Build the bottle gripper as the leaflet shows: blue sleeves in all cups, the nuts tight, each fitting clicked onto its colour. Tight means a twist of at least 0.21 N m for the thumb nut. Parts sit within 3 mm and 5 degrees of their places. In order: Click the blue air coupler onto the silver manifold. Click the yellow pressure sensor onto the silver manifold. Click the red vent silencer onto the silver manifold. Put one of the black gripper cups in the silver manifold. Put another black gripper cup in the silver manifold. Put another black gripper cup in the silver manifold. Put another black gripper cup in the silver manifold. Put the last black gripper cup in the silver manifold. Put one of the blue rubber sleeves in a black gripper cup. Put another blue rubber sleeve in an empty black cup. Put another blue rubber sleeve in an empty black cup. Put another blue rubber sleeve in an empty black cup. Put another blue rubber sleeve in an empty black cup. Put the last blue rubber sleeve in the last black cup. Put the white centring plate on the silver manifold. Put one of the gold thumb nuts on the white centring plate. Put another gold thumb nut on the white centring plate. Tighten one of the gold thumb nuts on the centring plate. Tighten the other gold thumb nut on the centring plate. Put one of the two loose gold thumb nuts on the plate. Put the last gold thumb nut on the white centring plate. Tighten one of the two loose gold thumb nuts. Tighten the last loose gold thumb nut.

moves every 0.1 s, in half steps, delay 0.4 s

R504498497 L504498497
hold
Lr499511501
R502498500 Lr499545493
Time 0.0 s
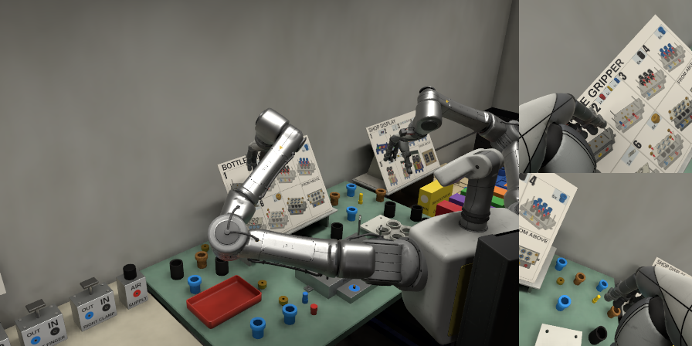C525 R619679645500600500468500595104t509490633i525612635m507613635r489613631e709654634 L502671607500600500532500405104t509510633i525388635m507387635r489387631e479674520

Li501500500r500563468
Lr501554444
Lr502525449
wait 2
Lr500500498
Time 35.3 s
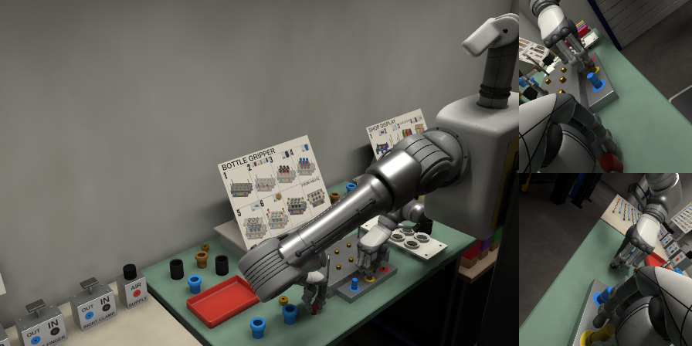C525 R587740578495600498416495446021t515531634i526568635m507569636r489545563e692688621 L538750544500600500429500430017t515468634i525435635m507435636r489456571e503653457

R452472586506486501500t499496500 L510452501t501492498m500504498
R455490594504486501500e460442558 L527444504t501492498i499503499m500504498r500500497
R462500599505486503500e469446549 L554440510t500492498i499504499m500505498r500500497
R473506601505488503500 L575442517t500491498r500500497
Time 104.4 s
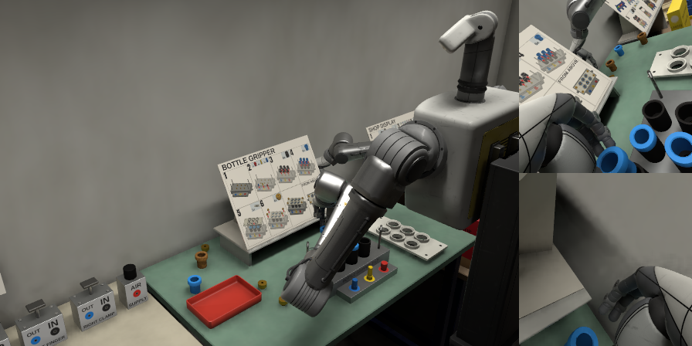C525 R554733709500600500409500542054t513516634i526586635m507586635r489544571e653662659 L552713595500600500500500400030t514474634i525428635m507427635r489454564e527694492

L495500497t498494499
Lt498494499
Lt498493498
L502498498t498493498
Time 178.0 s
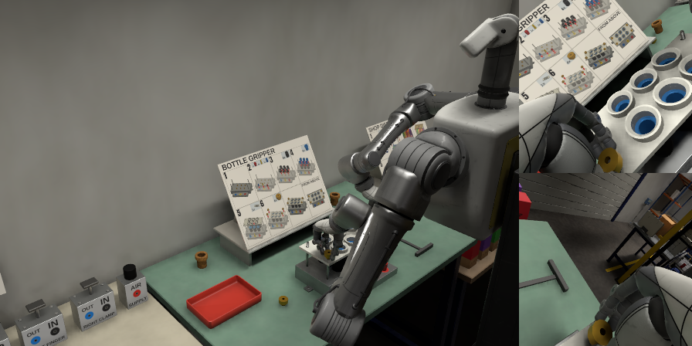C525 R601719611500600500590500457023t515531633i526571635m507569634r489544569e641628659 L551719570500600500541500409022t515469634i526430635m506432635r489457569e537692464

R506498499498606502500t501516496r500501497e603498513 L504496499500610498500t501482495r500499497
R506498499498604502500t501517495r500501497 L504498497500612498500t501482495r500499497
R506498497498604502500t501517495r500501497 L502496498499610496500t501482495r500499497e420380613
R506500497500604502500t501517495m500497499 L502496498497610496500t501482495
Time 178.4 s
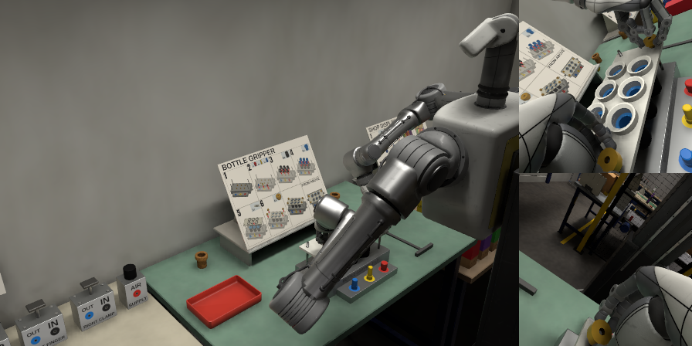C525 R600719612501600501546501411021t515531634i526570635m507568634r489544565e658629662 L551719570499600500473500404021t515469634i526431635m507432635r489457566e509668466

R506500497498604502500t501517495i499492497r500501499 L504496497498610498500t501483495r500499498e476450623
R505498493499604504500t501517495 L502496498498612498500t501483495r500499499
R505498491499602504500t501517495e622608437 L504498497498612498500t500483495r500499499
R502498490501604504500t501517496i499492498 L504498497498612500500t500483495
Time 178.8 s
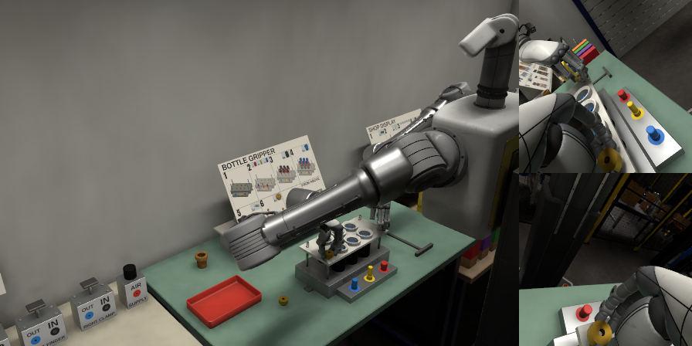C525 R600719612501600501471501404021t515531634i525570636m507567634r489545561e679628663 L551719570499600501411499454021t515469634i526431635m506432635r489455562e491644487

R503498491501606504500t501517495 L503496495498612500500t500483495
R501498492501604504500t501517495 L501496496498610500500t500483495
R501498492502596502500t501518495 L501498496498602502500t500482495
R499498490502584502500t501517495 L501498496498588502500t500482495e530490582
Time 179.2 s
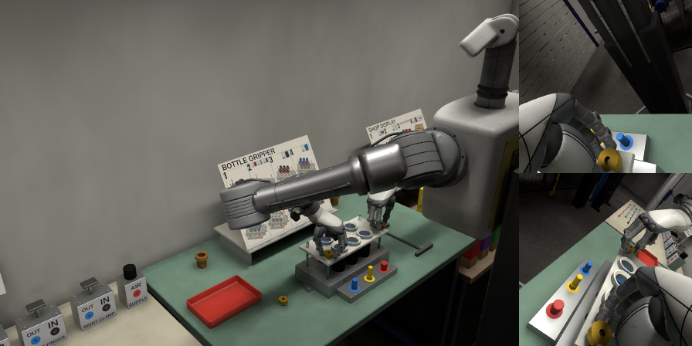C525 R601719612502600500413501451022t515531634i526570635m507567634r489546561e703648651 L551719570500600501406499534021t515469634i526431635m507432635r489454560e492640511

R499498492502552502500t501517495 L501496496498554502500t500482495
Rt501517495 L502496498498520502500t500482494i498508498
R497498492t501517495 Lt500482495
Rt501516495m500495498 Lt500482495
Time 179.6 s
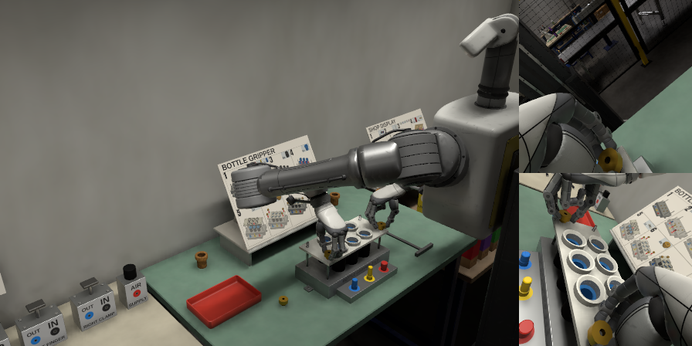C525 R601719612501600499402501521022t515531634i526570635m507568634r489546561e710673630 L551719570501600501456499590021t515469634i526431635m507432635r489454560e497639529

Rt500513496i499494498m500496498 Lt500487496i499507498m500505498
Rt500504499i500498499m500499499 L499498496t500496499i500502499m500502499
R499498492500496500500t500499500i500501500m500501500 L500498498500496500500t500501500i500499500m500499500
R499498492500492500500 L500498498500492500500
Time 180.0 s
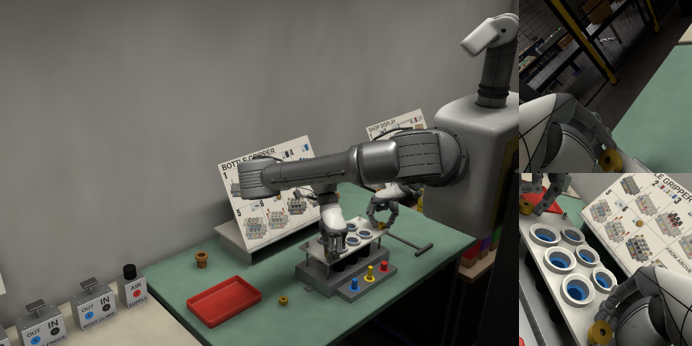C525 R601719612500600500407500536022t515531634i526570635m507568634r489546561e710676627 L551719570500600500471500596021t515469634i526430635m507432635r489454560e498638532

R499498492500486500500i500501500m500501500 L500498498500486500500t500501500i500499500
R499498494500476500500t500499500i500501500m500501500 L499498496500476500500i500499500m500499500
R499498496500464500500t500497500i500503500m500503500 L499498496500462500500t500503500i500497500m500497500
R499498496500436500500i500503500 L499500496502434500500t499504500i500497500m500496500
R499498496500410500500m500502500 L500500498502406500500i500498500m500498500
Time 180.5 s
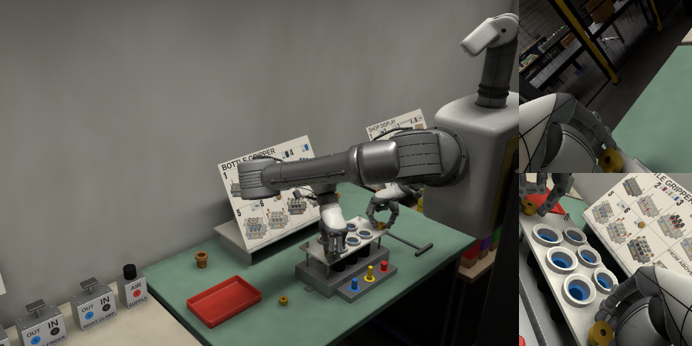C525 R601719612500600500405500532025t515529634i526571635m507570635r489546561e710675629 L551719570500600500467500594025t515471634i526429635m507430635r489454560e498639531

R500498500498396500500r500499502 L497500496500392498500t500501500m500498500r500502504e473508403
R500496500498394500500m500501500r500498505 L497498496502390498500r500501506
R498494502498398500500r500497507 L497498494502390500500t500499500r500501507
R498494502498400498500i499500500m500501500r500498507 L499498494502392500500r500501506
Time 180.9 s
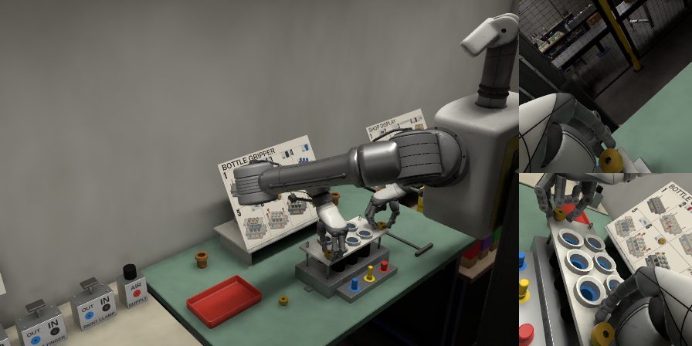C525 R601720611501600501400501495031t515526634i526574635m507573635r489546561e708660642 L551719570499600500433500574031t515474634i526426635m507427635r489454560e494640520

R500496502498400498500m500501501r500500505 L499498494504392497500r500501505
R500494500498396498500r500500503 L501500494504390497500
R499494496497394496500r500500502 L503498495504390499500
R499494494499392496500 L506498497504390499500
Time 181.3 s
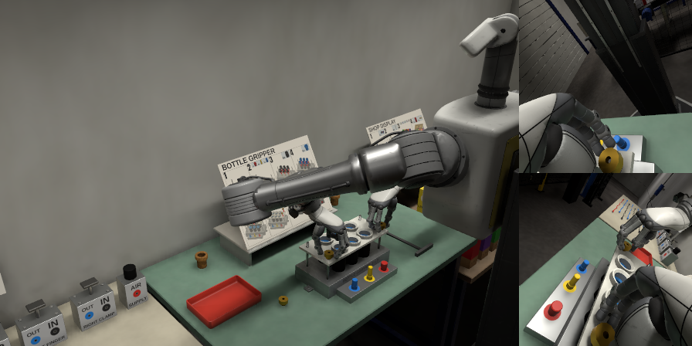C525 R601720612500600501432501427032t515526634i526575635m507574635r489543566e688631661 L551719570499600499400499503032t515474634i526426635m507425635r489455567e491642497

R499496496499394496500 L506498497504390501500
R500498498500394498500 L506498497502388502500
R500498498502394498500e392500480 L504498499502388502500
R502498498502394498500 L502500500503388504500
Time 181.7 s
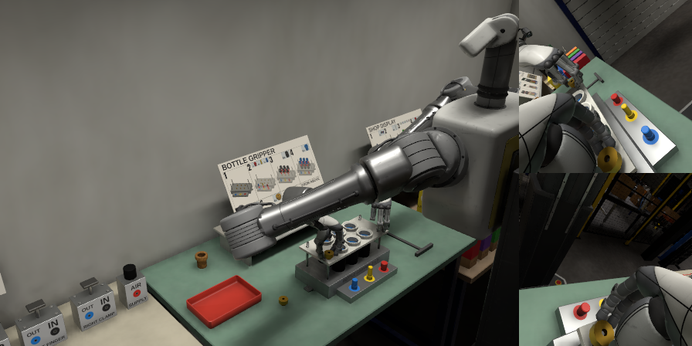C525 R601720612499600500501501400033t515526634i525575635m507575636r489543571e664625664 L550719570500600498429499429032t515474634i526426635m507425635r489456571e498654474

R500498500502400498500 L502500500501396504500
R502500500502414498500e423494475 L504498497501408504500
R502500500504446497500 L506498499499442504500
R502498498502478500500 L506500499499478504500
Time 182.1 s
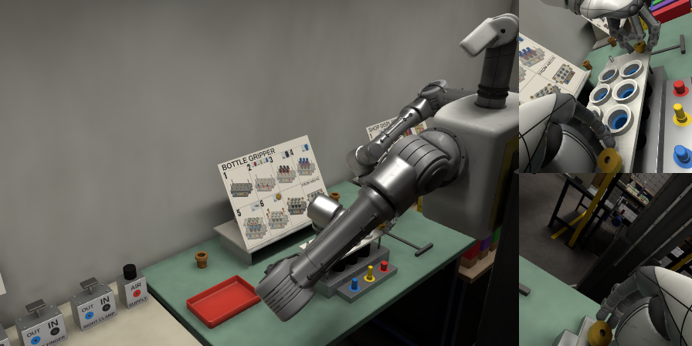C525 R601719611499600500572501430033t515526634i525575635m507575636r489543571e644625660 L551719569502600499503499400032t515474634i526426635m507425635r489456571e523682463

L502500500
hold
Rt500501500i500499500m500498500 Lt500498500i500501500m500502500
Rt501504500i500495500m500494500 Lt501495500i500505500m500505500
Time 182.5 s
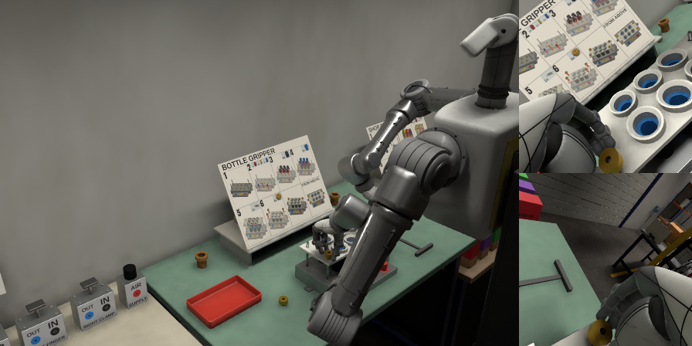C525 R601719611500600500597500474033t515526634i525575635m507575636r489543571e634624657 L551719569501600500555499416032t515474634i526426635m507425635r489456571e541695467

R504498499502502500500t501508500i500492500m500491500 L502498500500502500500t501492500i500508500m500508500
R504500499502504500500t502510500m500494499 L502498500500504500500t501493500i500505500m500505500
R502500500500506500500t500500501i500502499 L502498500500504500500t500498499i499501499m500501499
R500500500500508500500t500505498i500497498m500497498 L502500500500508500500t501492498i499504499m500503498r500500499
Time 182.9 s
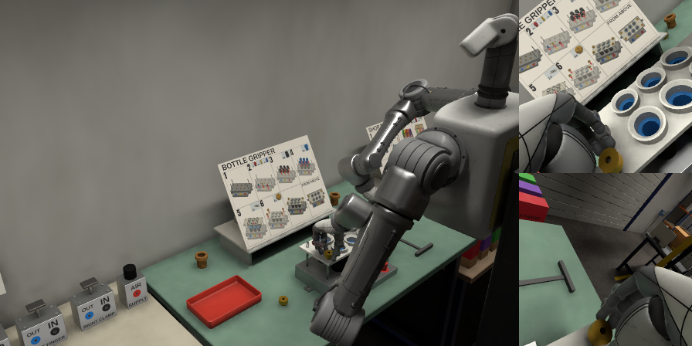C525 R601719611500600500597500475031t515527634i525574635m507574636r489543571e634624657 L551719569500600500555500416030t515473634i526426635m507426635r489456571e541695467

R502500500500512500500t501512496i499493498m500494498r500500497 L502500500500514500500t501485496i498507498m500506497r500500497
R502498500500522500500t501515495i499491498m500493497 L502498500500522500500t502482495i499509498m500508497
R502498500500534500500t501511497i499493499m500494498r500500497 L502498500500534500500t502482494i499510497m500508497r500500497
R502498500500560500500t501512497r500500497 L502498500500564500500t501482494r500500497
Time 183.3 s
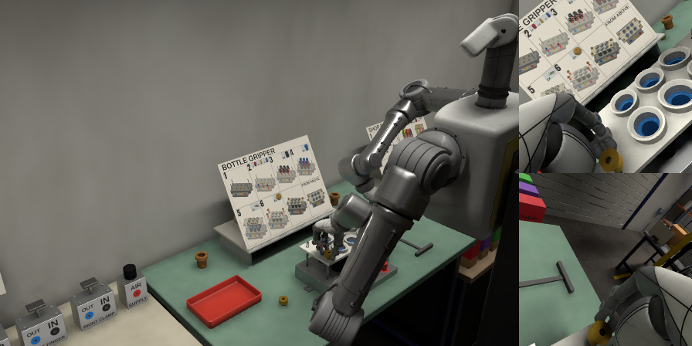C525 R601719611500600500596500472024t515530635i526572635m507569636r489543571e635624657 L551719570500600500552500415024t515470635i526429635m507430636r489456571e540694467

R502498500500588500500t501513497i499493499r500500497 L504498499502594500500t501483495r500500497
R502498500498602502500t501514496i498492498m499494498r500500497e586502522 L504498499502608500500t501483495r500499497
R504498499498606502500t501516495i498491497m499493497r500501497 L504498499500610498500t501482495r500499497
R506498499498606502500t501517495r500501497 L504498499500610498500t501482495r500499497
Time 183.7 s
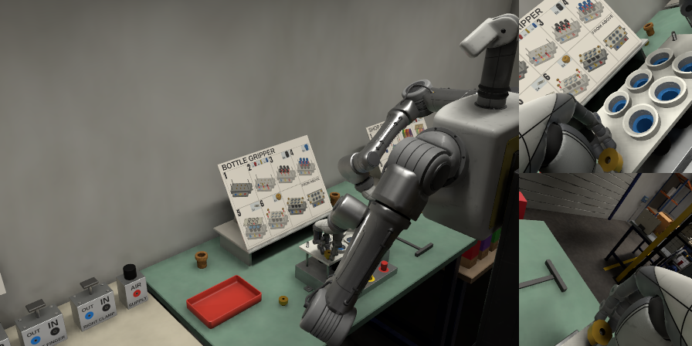C525 R601719611500600501588500452022t515531634i526570635m507568635r489543568e641625659 L551719570500600499532499405022t515469634i526430635m507431635r489456567e529687464

R506498499498606502500t502518495r500501497e605494511 L504498497499610496500t501482495i498508498r500499497
R504498499500606502500t502518495i499492498m500495498r500501498 L504498497499610496500t501482495e420374615
R506498499500606502500t502518495r500501498 L502498498500608498500t501482495r500499498
R506498497498604502500t501517495r500501499e617540483 L502496498498608498500t501482495e476444623
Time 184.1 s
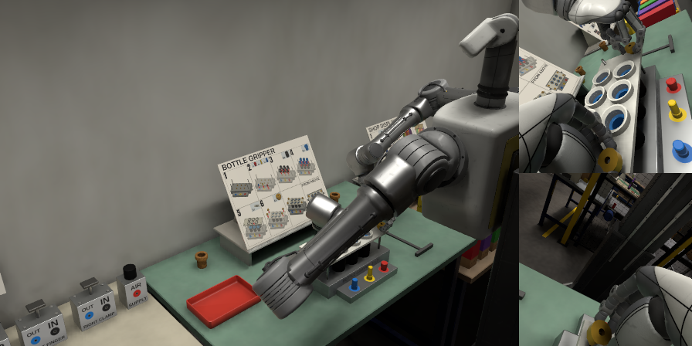C525 R600719612501600501531501405022t515530634i526570635m506566635r489544564e661626663 L551720570498600500455499411022t515469634i526431635m507431635r489455563e501659471

R505498495499602504500t501517495r500502499 L504498497496608499500t501483495
R505498491501602504500t501517495 L504498497496608499500t501483495i499510497
R502498490501604504500t501517495 L503498495498610500500t501483495
R503498491501606504500t501518495 L503498495498612500500t501483495
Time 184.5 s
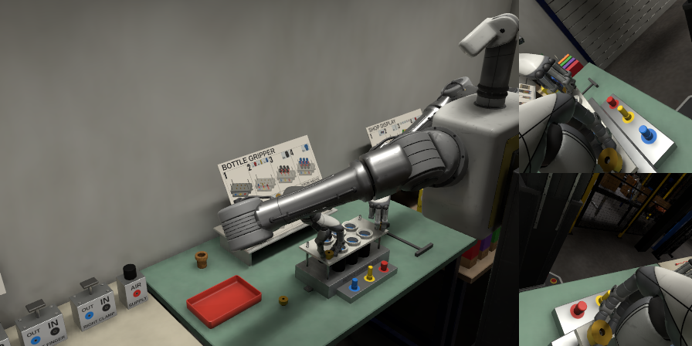C525 R600719612502600501455502411021t515531634i526570635m506567635r489545561e682627663 L551719570499600502404499470022t515468634i526430636m507431635r489454560e490639494

R503498491503608504500t501518495 L503498495498612500500t501483495e531492615
R501498492503602504500t501518495e533646382 L501498496498604502500t501482495
R501496492502590502500t501518495e505632386 L501498496498594502500t501482495i498509498
R499496492502558502500t501518495 L501498496498562502500t501482495
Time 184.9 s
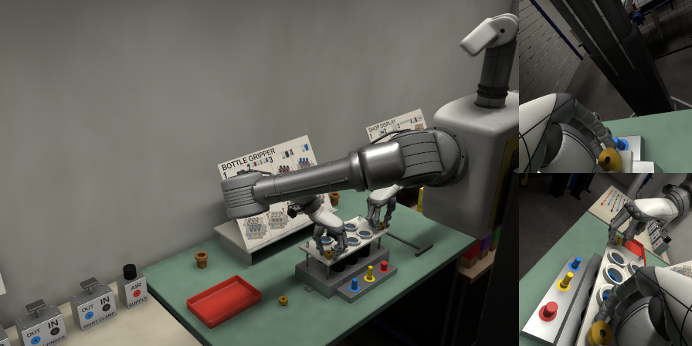C525 R601720612502600499406501467022t515530634i526569635m506567635r489547560e705652648 L551719570500600502412500548022t515469634i526430635m507431635r489454560e492638516

R499498492504524499500t501517495 Lt501482495
Rt501517495 Lt501482495m500507498
R497496492502500500500t501517495 Lt501482495
Rt501515496i499493498m500494498 Lt501485496i499508498m500506498
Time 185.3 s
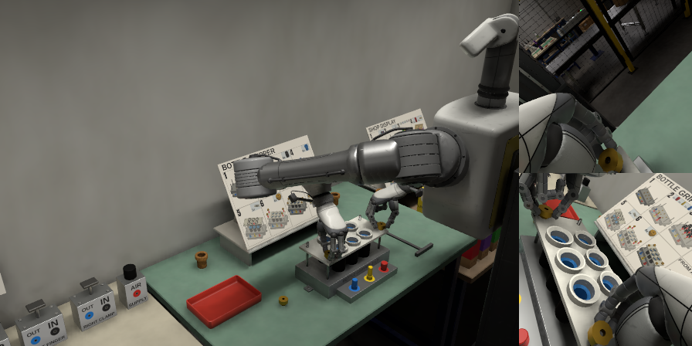C525 R601719612500600498406501534022t515531634i526570635m506567635r489547560e710677627 L551719570501600501466500594022t515469634i526430636m507432635r489454560e498636532

R499498492500498500500t500506498i499497499m500498499 L500498498t500494499i500503499m500502499
R499498492500496500500t500499500i500501500m500501500 L500498498500498500500t500501500i499500500m500500499
R499498492500492500500 L500498498500492500500i500499500m500499500
R499498494500488500500t500499500i500501500m500501500 L500500498500488500500t500501500
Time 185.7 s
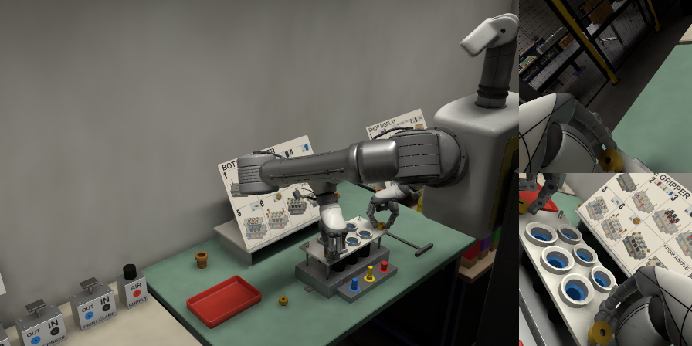C525 R601719612500600500408500539022t515531634i526570635m506567635r489547560e709678626 L551719570500600500470500595022t515469634i526430636m507432635r489454560e498636533

R499498496500478500500i500501500 L500500498500478500500i500499500m500499500
R499498496500468500500t500498500i500502500m500502500 L500498498500466500500t500502500i500498500m500498500
R499498496500440500500t499496500i500504500m500503500 L500498498500440500500t499504500i500496500m500496500
R499498496500412500500i500503500m500503499 L499500496500410500500
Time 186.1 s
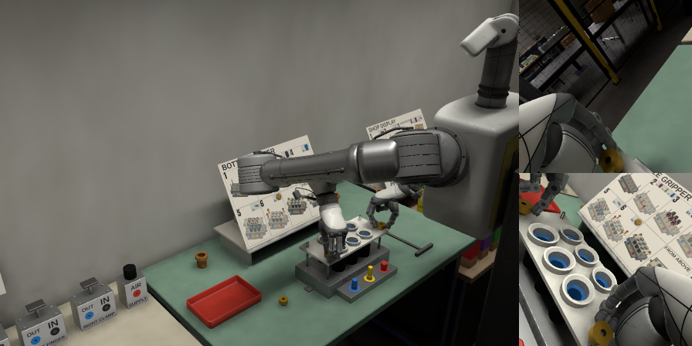C525 R601719612500600500407500536025t515529634i526571636m506569635r489547560e710676627 L551719570500600500466500594025t515471634i526429636m507430635r489454560e498636532

R500498498500398500500t500499500m500503499r500499501 L497500496502394500500t500501500r500501504e469504403
R500496500498394500500r500498505 L497498494502390500500r500503507
R500496502496396501500m501501501r500499506 L497498494502392498500r500503507
R500494502496398501500r500499506 L499498496502392498500r500501506
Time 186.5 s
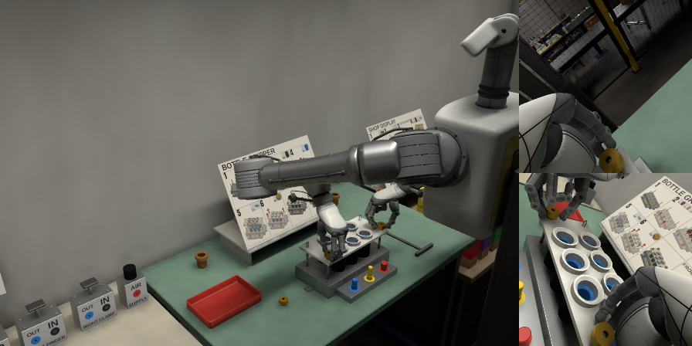C525 R601720611501600500400501501031t515526634i526574636m506572635r489547560e709662640 L551719570500600500436500577031t515474634i526426636m507427635r489454560e494638522

R500496502500398498500r500499506 L499498496502392500500r500500505
R500494500500396498500e369436530 L501498494504392499500
R499494496497392496500r500499503 L503498495504390499500
R499494494497392496500 L505498495504390499500
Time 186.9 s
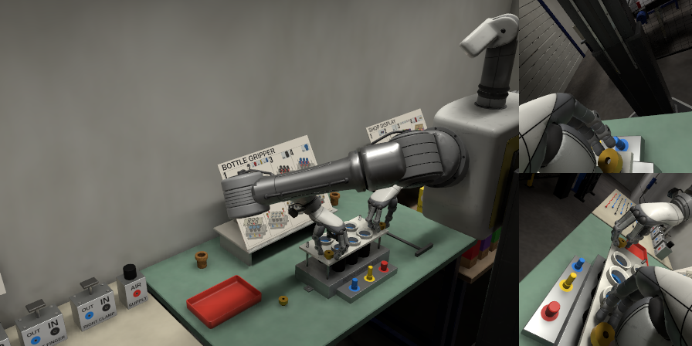C525 R601720611500600501428500431033t515526634i526575636m506575635r489545565e690633660 L551719570499600499400499507032t515474634i526425636m507426635r489457567e490638500

R499496496499392496500 L506498497504390501500
R500498498502392498500e385502487 L504498497504390501500e608644413
R500498498502392498500 L504498497504388501500
R500498498502392498500 L502500498503388504500
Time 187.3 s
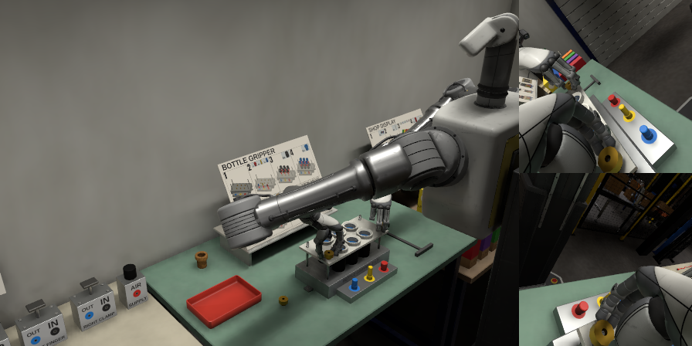C525 R601720612499600501497501400032t515526634i526575636m507574636r489544571e666625664 L551719570500600498426499432032t515474634i526425636m507426635r489457571e495650476

R502498498502398498500e405496474 L502498500501394504500
R502498500502408498500 L504498499501404504500
R502498500502438498500 L506498499501434504500
R502500498502472498500 L506500499499470504500
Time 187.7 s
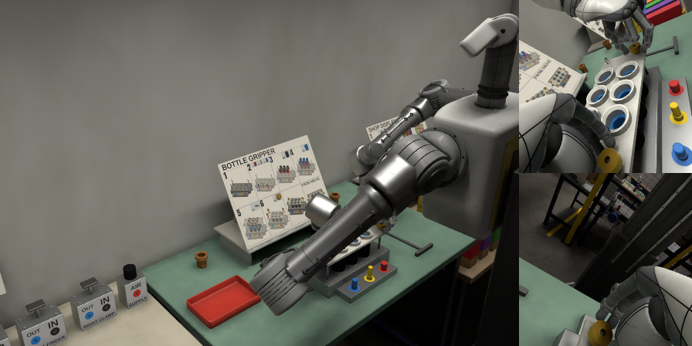C525 R601719612498600500569501427032t515526634i526575636m507574636r489544571e645626661 L551719569502600499499499400032t515474634i526425636m507425635r489456571e520679463

hold
L500498500
Ri500499500m500499500 Lt500498500i499503500m500501500
R502498498502502500500t501504500i500495500m500495500 L502496500500502500500t501495500i499506500m500505500
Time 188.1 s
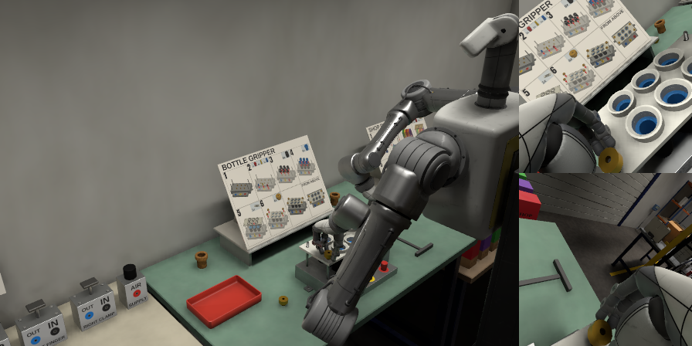C525 R601719611500600499597500474032t515526634i526575636m507574636r489544571e635625657 L551719569501600501554500416032t515474634i526425636m507425635r489456571e540694467

Rt501507501i500492500m500494500 Lt501492500i500507500m500508500
R504498499500504500500t502510501i500494500m500494500 L502498500500504502500t501495500i500507500m500506500e486494502
Rt501504500i499500499m500494499 L502498500500506502500t500499499i500503499m500501499
R502500500500506500500t500505498i499496499m500497499 L502498500500508500500t501492498i499506498m499503498r500500499
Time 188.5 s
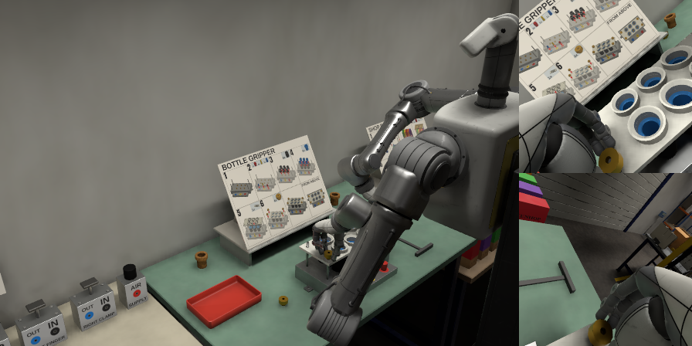C525 R601719611500600500597500475032t515526634i526575636m507574636r489544571e634625657 L551719569500600500555500416030t515473634i526426636m507426635r489456571e540694467

R502500500500512500500t501510496i499492498m500495497r500500498 L502498500500512500500t501485496i499508497m499506497r500500497
R502500500500520500500t501513496i499490498m499494497r500500497 L502498500500520500500t502481495i498510497m500508497
R502500500500530502500t501513497r500500497 L502498498500530500500t502482494r500500497
R502498500500556502500t501514496r500500497 L502498500500558500500t502481494i498510497r500500497
